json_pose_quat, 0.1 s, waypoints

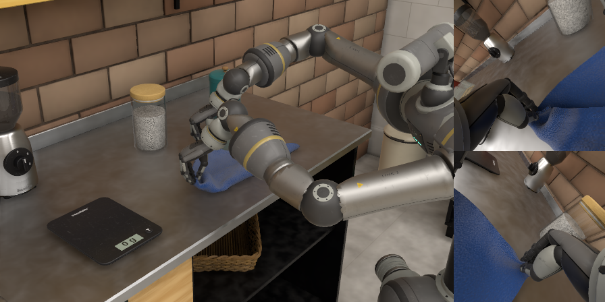R 767 -281 437, 0 0 -100, 100 -2 0, 0, tips 12 28 104, 18 38 104, 4 39 105, -10 38 103, -24 40 92. L 793 -73 440, 0 0 -100, -99 17 0, 0, tips 12 -29 104, 18 -41 105, 3 -39 105, -11 -39 102, -24 -40 92. Camera 794 1092 1093, -6 -89 -45, -100 7 1
{"right": {"position": [0.767, -0.281, 0.437], "rotation": [0.000, -0.713, -0.701, -0.001], "gripper": 0.000, "thumb": [0.012, 0.028, 0.104], "index": [0.018, 0.038, 0.104], "middle": [0.004, 0.039, 0.105], "ring": [-0.010, 0.038, 0.103], "little": [-0.024, 0.040, 0.092]}, "left": {"position": [0.793, -0.073, 0.440], "rotation": [0.002, -0.644, 0.765, 0.001], "gripper": 0.000, "thumb": [0.012, -0.029, 0.104], "index": [0.018, -0.041, 0.105], "middle": [0.003, -0.039, 0.105], "ring": [-0.011, -0.039, 0.102], "little": [-0.024, -0.040, 0.092]}}

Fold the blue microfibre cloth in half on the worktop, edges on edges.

{"right": {"position": [0.755, -0.282, 0.476], "rotation": [0.001, -0.713, -0.701, 0.000], "thumb": [0.017, 0.062, 0.086], "index": [0.015, 0.022, 0.095], "middle": [0.005, 0.029, 0.100], "ring": [-0.010, 0.038, 0.102], "little": [-0.023, 0.040, 0.092]}, "left": {"position": [0.783, -0.072, 0.477], "rotation": [-0.001, -0.638, 0.770, 0.003], "thumb": [0.017, -0.064, 0.085], "index": [0.016, -0.023, 0.095], "middle": [0.004, -0.028, 0.099]}}
